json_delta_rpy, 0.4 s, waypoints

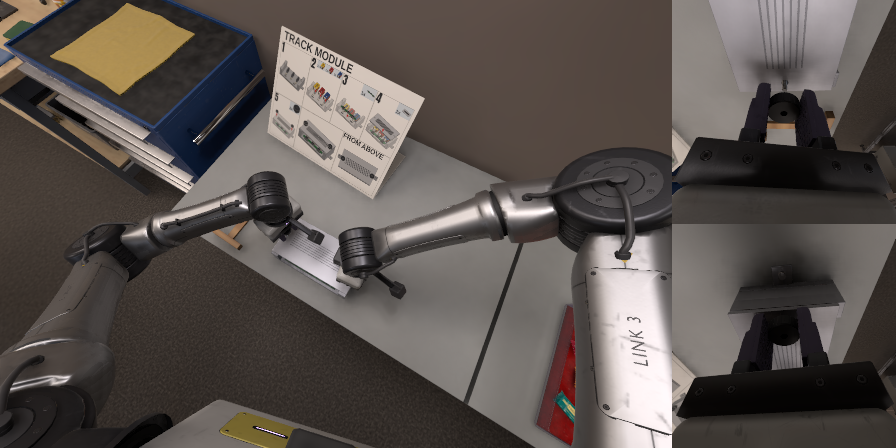R 345 3 80, 0 0 -100, -98 18 0, 28. L 401 192 101, 1 1 -100, -88 47 0, 29. Base. Head 14 69. Camera 214 14 711, 35 9 -93, 25 -97 0

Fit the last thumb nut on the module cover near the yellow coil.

{"right": {"rotation": {"roll": 0.1, "pitch": 0.1, "yaw": 0.0}, "grip": 0.21}, "left": {"position": {"x": -0.8, "y": -1.5, "z": -2.9}, "rotation": {"roll": -0.1, "pitch": 0.1, "yaw": -0.1}, "grip": 0.21}, "base": {"forward": 0.0, "left": -0.2, "turn_left": 0.0}}
